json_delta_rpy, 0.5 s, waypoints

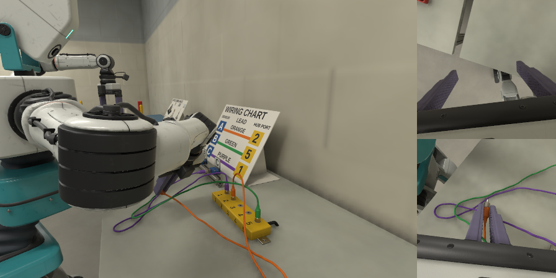R 281 -256 72, 2 65 -76, 99 -10 -5, 12. L 428 258 218, 0 0 -100, 0 -100 0, 128. Base. Camera -101 -761 363, 75 62 -23, 63 -77 -2

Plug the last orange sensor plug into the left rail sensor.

{"right": {"position": {"x": 102.8, "y": 52.3, "z": 40.3}, "rotation": {"roll": 0.0, "pitch": 4.6, "yaw": -33.1}, "grip": 0.00}, "left": {"position": {"x": 0.1, "y": 0.1, "z": -0.2}}, "base": {"forward": -0.1, "left": 0.0, "turn_left": 0.0}}
